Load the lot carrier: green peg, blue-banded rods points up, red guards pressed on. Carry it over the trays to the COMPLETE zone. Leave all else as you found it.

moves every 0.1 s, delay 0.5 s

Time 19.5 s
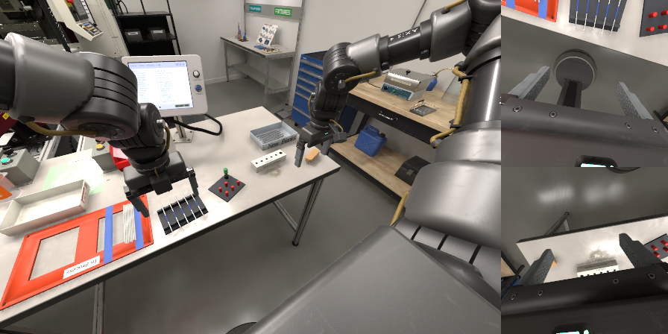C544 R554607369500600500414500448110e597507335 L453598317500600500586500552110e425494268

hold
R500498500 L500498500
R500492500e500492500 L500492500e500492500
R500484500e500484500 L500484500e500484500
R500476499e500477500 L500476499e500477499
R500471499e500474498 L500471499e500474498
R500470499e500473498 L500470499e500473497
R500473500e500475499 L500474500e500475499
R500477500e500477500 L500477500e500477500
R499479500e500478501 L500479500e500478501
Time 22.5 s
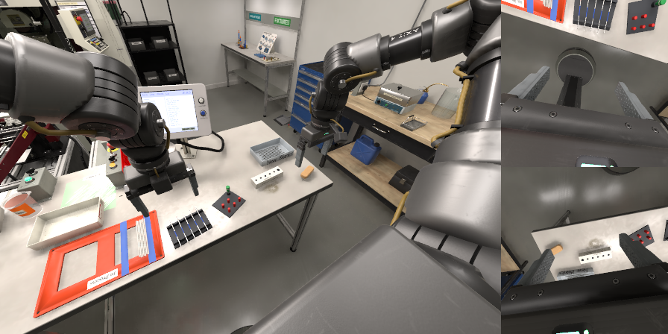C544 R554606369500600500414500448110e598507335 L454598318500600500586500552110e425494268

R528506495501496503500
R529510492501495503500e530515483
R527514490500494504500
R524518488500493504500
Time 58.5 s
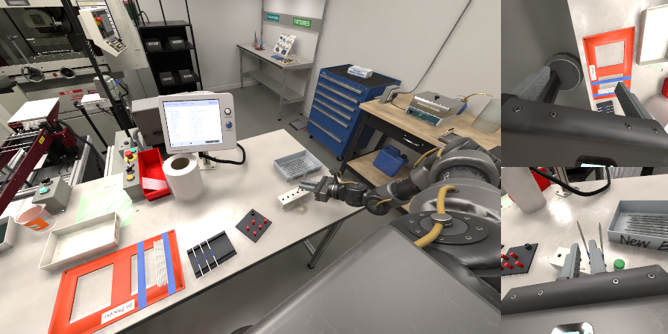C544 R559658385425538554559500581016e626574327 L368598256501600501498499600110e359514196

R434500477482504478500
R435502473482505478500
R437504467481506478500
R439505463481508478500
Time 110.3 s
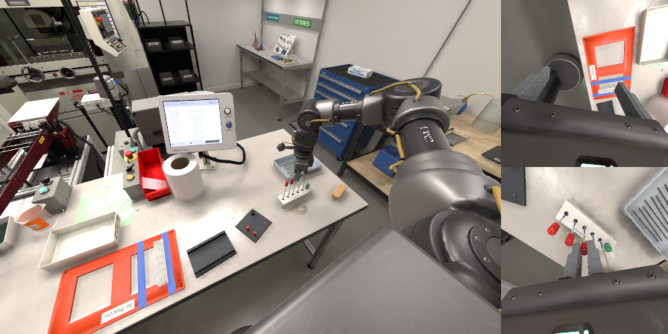C544 R551647384500600500517500599011e595551352 L368598256500600501498499600110e359514196

R500501500500500501507
hold
R500500500
hold
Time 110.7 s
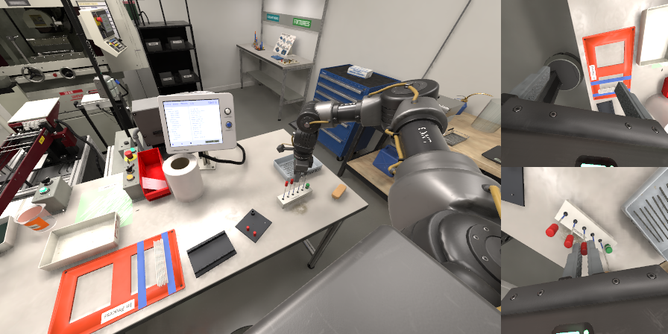C544 R551648384500600500517500599011e594551353 L368598256500600501498499600110e359514197

R500496499
R499484498
R495471495
R481471480500501500500
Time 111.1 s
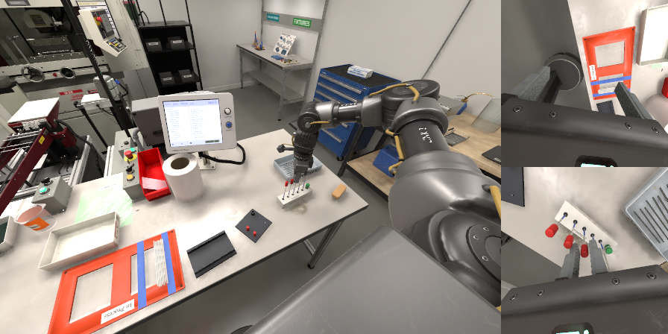C544 R551649384500600500517500599018e595551352 L368598256500600501498499600110e359514196

R465480463
R454492451500501499500
R450500449500501499500e468496513
R451511450500502500500e462502514
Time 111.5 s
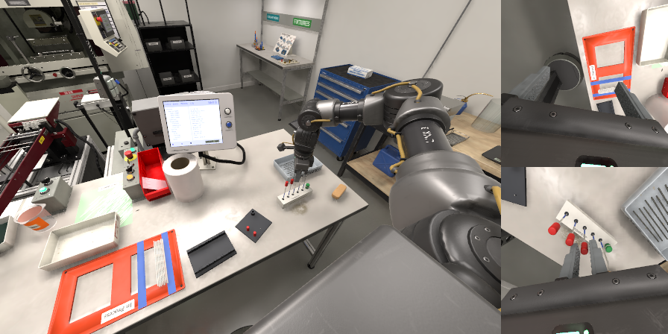C544 R551645384500600500517500599018e595551352 L368598256500600501498499600110e359514196

R453521452e457509514
R457530454e453517514
R458535457499501500500
R461537461
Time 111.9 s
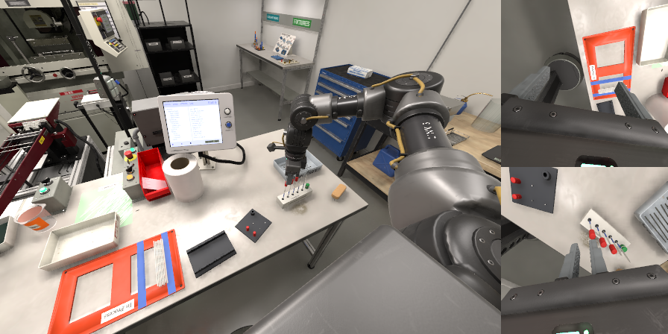C544 R538638370500600501518499598018e592547353 L368598256500600501498499600110e358514197

R465540465499501501506
R472536472
R479532479
R489526488
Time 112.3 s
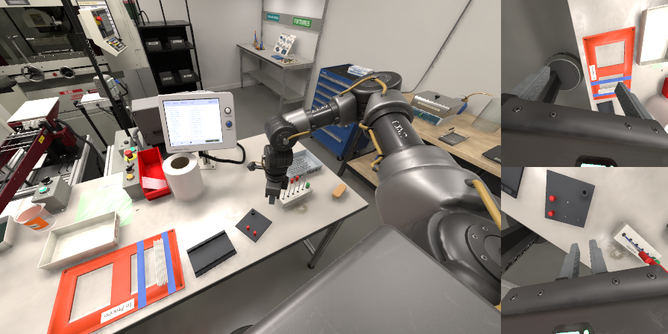C544 R520647352500600501520499598018e577550358 L368598256500600501498499600110e359515196

R496522495
R500513500
hold
R500500500
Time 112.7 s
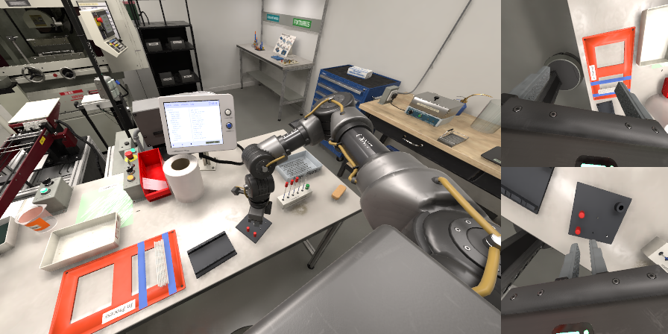C544 R508662340500600500521500598023e559562360 L368599256501600501498499600110e359515197

hold
hold
hold
R501511500
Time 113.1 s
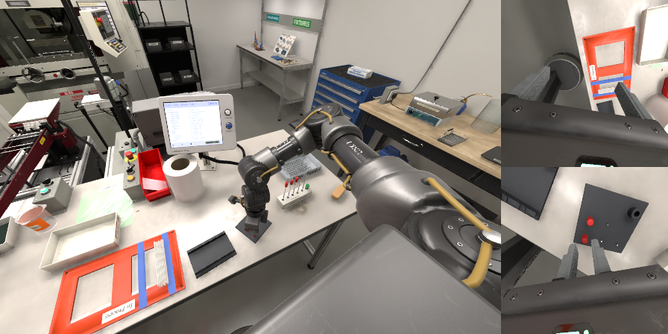C544 R506669338500600500521500598024e554569360 L368599256500600501498499600110e358515197

R502521500
R503527500
R501524501
R501518501
R500510500
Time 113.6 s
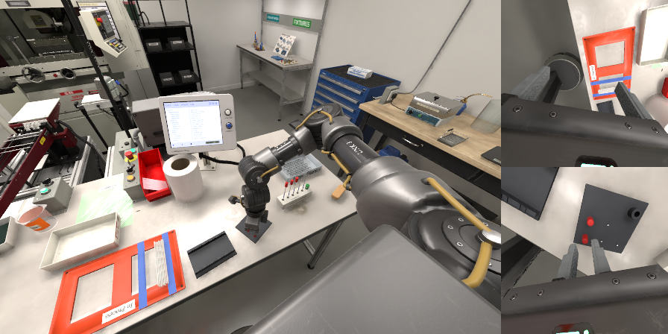C544 R506669338499600500521500598024e554569360 L368599256501600501498499600110e359515197

hold
hold
hold
R500500500500501500476
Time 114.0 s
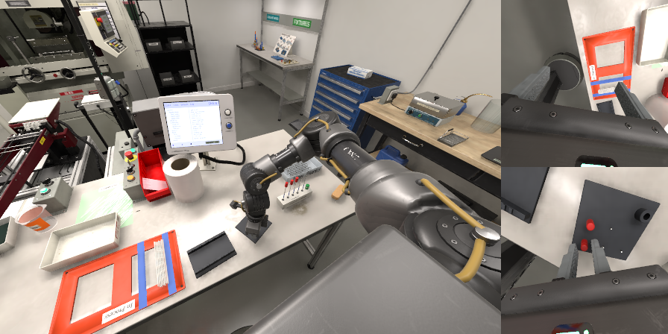C544 R506678338500600500521501598024e554575359 L368599256500600501498499600110e358515196

hold
hold
hold
hold
hold
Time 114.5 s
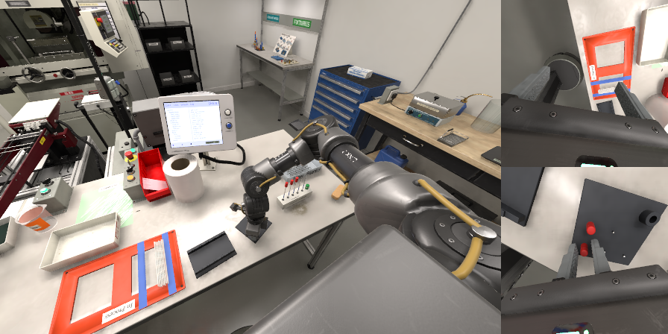C544 R506681338500600500521500598024e553577358 L368599256500600501498499600110e358515197

hold
hold
R501484500
R502466502
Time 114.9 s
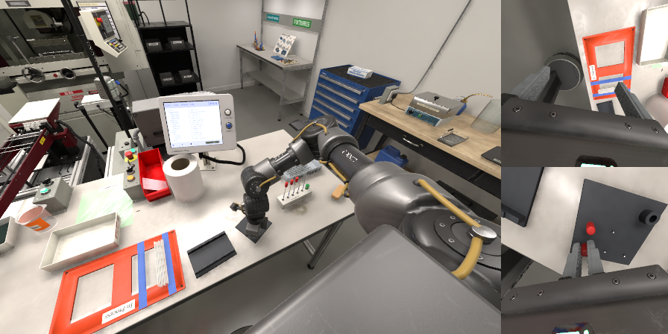C544 R506681338500600500522500598011e553577358 L368599256500600501498499600110e358515197

R511449511
R521445519500499499500e528455505
R531445529
R535449533500499499500
R539452537500499500500
R540455539
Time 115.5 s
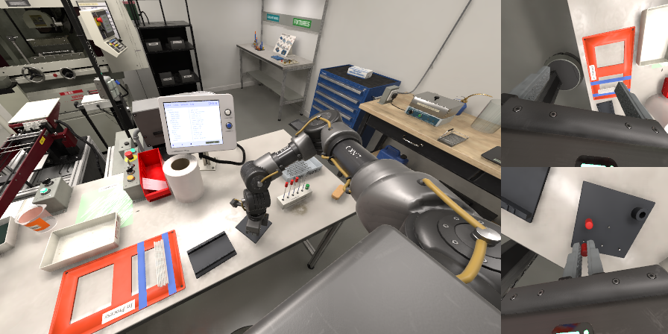C544 R507673338499600500522500598011e555574359 L368599256501600501498499600110e359515196

R544462542500499500500
R546470544500499499500
R549482547500499499500e537490485
R550491549500499499500e532493486
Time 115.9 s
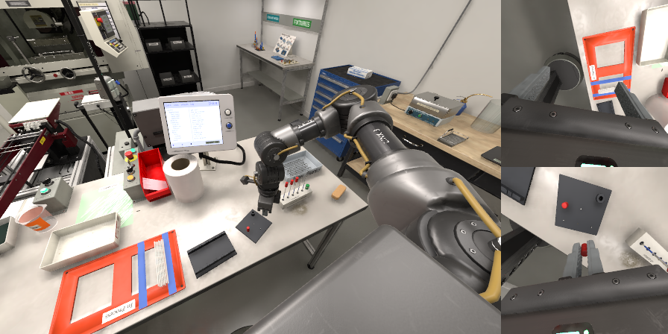C544 R518652349500600500520500598011e569557360 L368599256501600501498499600110e358515197

R548498547500499500500
R543501542
R535504534
R525508525501499499500
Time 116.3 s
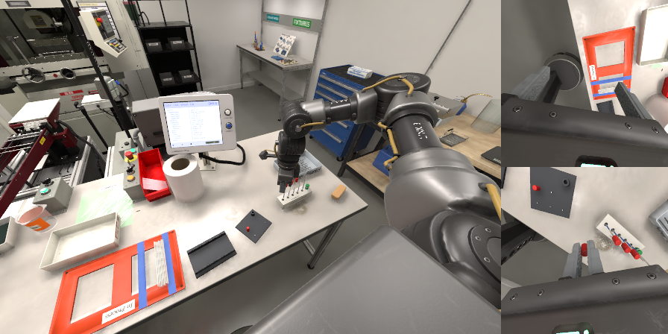C544 R535639365500600500519500598011e588548355 L368599256501600501498499600110e358515197

R513513513
R504516505
R500512500
hold
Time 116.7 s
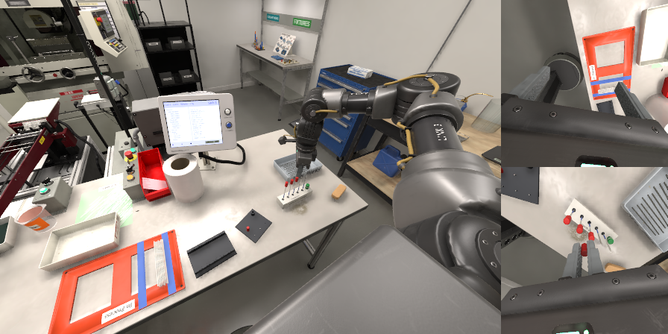C544 R552637382499600499518501598011e598547350 L368598256500600501498499600110e358515196

hold
R500500500
hold
R499501500
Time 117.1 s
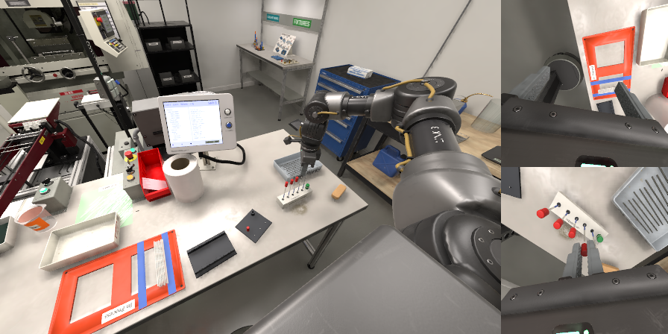C544 R557642387500600500517500599011e599549350 L368599256500600501498499600110e359515196

R499503500
R500505500
R500506500
R500506500
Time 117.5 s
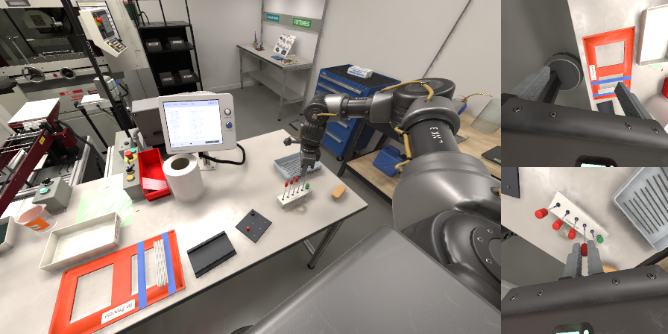C544 R557643387500600500517500599011e599550350 L368599256500600501498499600110e358515197

R500506500
R500506500
R500506500
R500506500
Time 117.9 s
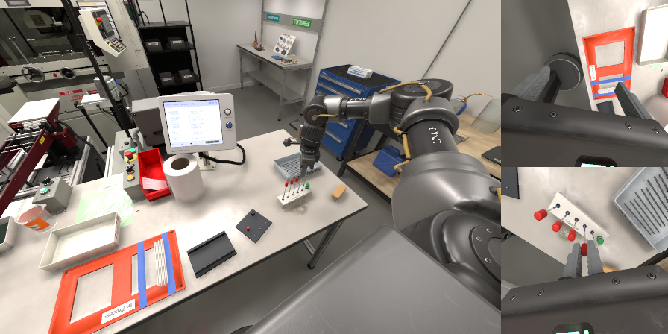C544 R557644387500600500517500599011e599550350 L368599256500600501498499600110e359515196

R500506500
R500506500
R500506500
R500504499
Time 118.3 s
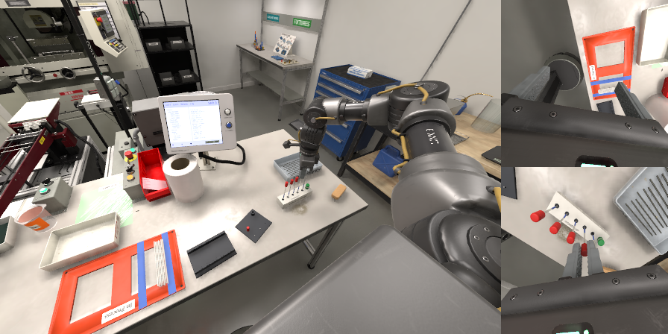C544 R557646387500600500517500599011e598551351 L368599256500600501498499600110e359514196

R500502499
hold
hold
R500501500500500500515
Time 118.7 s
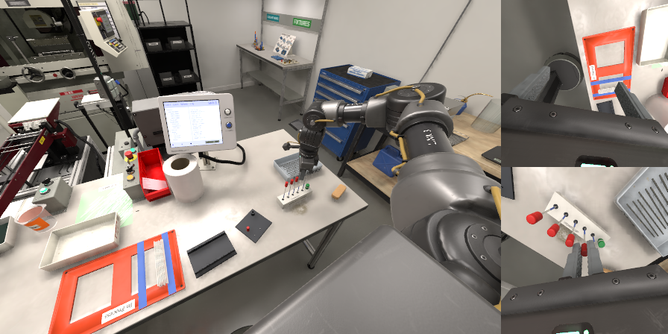C544 R557649387500600500517500599011e598552351 L368599256500600501498499600110e359514196

R500500500500500500507
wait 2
R500500500
R500498500
R500485500
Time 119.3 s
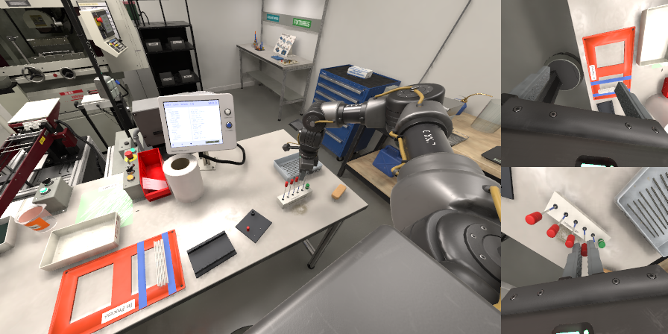C544 R557649387500600500517499599011e597553351 L368599256500600501498499600110e359515197

R496473498
R481471486
R465479471500501500500
R453489461e482492508
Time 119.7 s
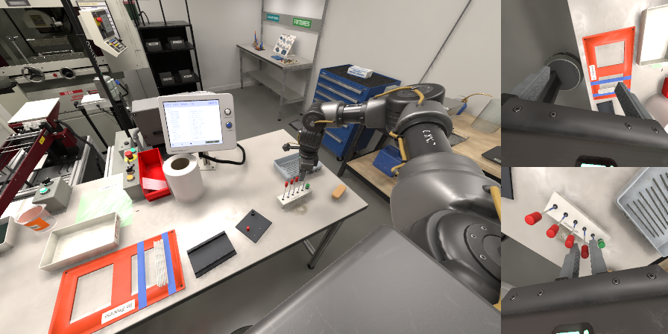C544 R557649387500600500517500599018e597553351 L368599256500600501498499600110e359514196

R448497459499501500500e472495512
R447503461499501500500e466499514
R446508462e459503515
R448516462500501500500e456507515
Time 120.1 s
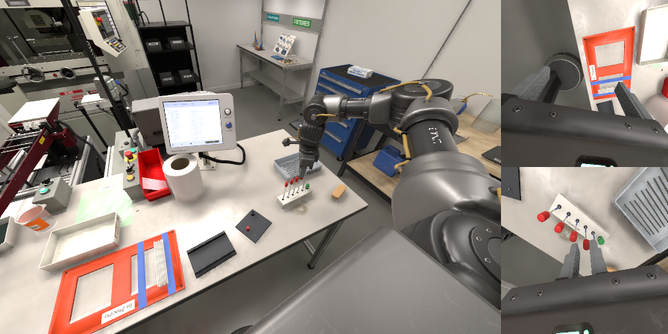C544 R556643387500600501517499599018e598550350 L368599256500600501498499600110e358514196

R450523463
R453532463499501501500
R455536464499501501500
R460537468
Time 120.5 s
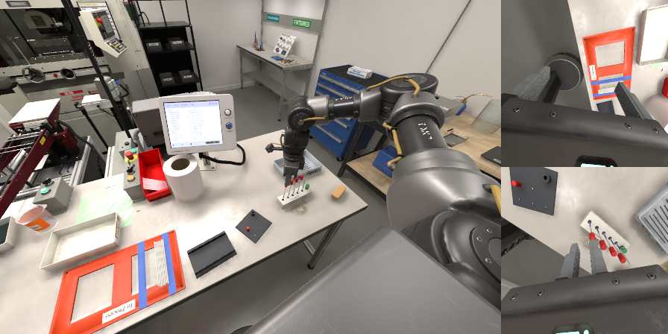C544 R536640371500600501518499598018e589548354 L368599256500600501498499600110e358515197

R466535473500501500506
R472532479
R479529483
R488523490
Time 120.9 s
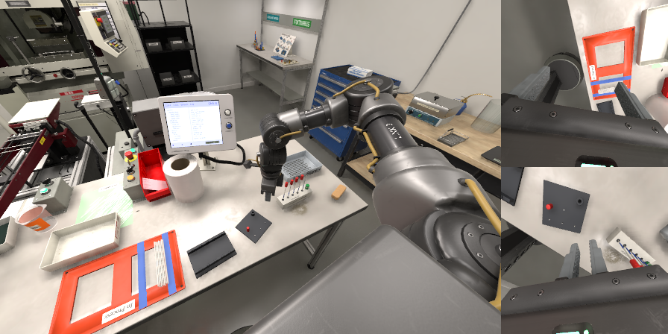C544 R517648357500600500520499598018e571553359 L368599256500600501498499600110e358515197

R495519495
R499511498
hold
hold
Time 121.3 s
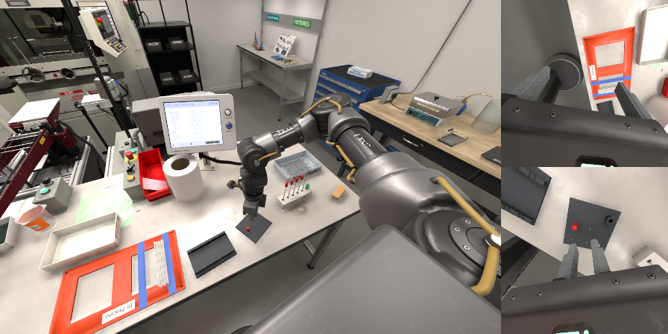C544 R503662346501600500521500598024e555564360 L368599256500600501498499600110e359515197

R500500500
hold
R500506500
R500517501e497507499
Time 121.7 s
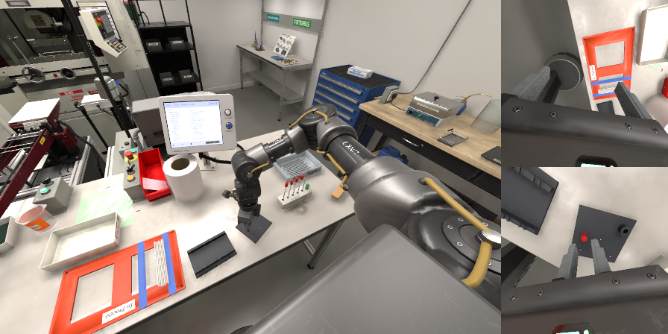C544 R500669344500600500521500598024e550570360 L368599256500600501498499600110e359515197

R500525501e495515497
R500526501e496515497
R500520499
R500512499
R500506499
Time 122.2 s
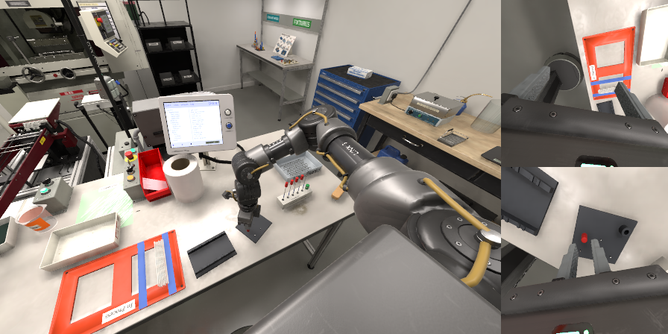C544 R500671344500600500521500598024e550570360 L368599256500600501498499600110e359515197

hold
hold
hold
R500499500500500500476
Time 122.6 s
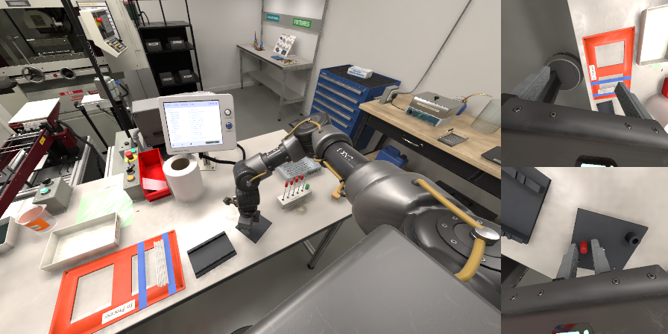C544 R500680344500600500521500598024e548575358 L368599256500600501498499600110e358515196

hold
hold
hold
hold
hold
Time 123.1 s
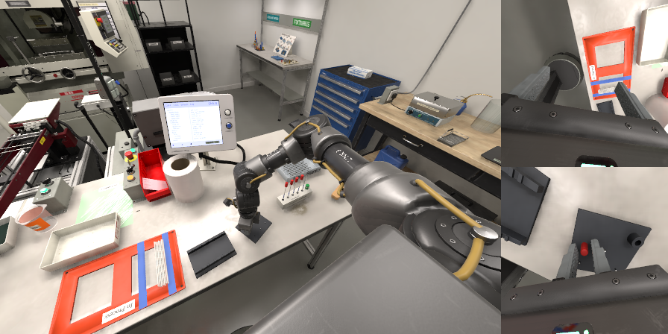C544 R500681343500600500521500598024e548577358 L368599256500600501498499600110e358515197

R500485501
R502468502
R511452509
R523446516500500500500
R533447524
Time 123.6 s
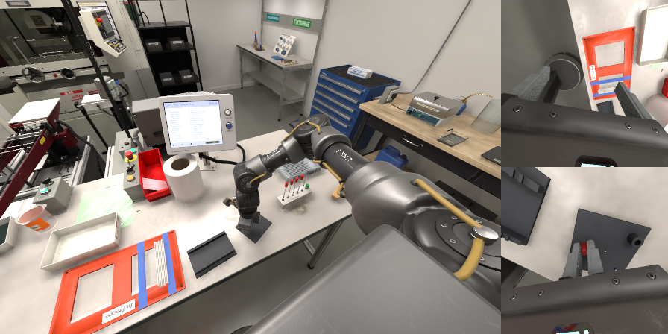C544 R500680343500600500521500598011e548576358 L368599256500600501498499600110e358515197

R538450528
R542454530
R545455531500499500500
R547460532e552471488
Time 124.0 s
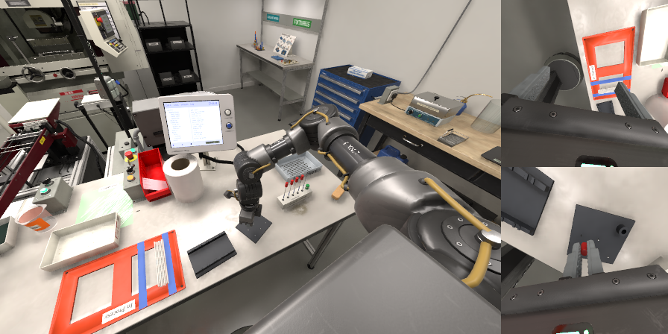C544 R502668346500600500521500598011e551570360 L368599256501600501498499600110e359515197

R549466534500499499500
R552479537500499499500
R554491538
R556497540500499500500
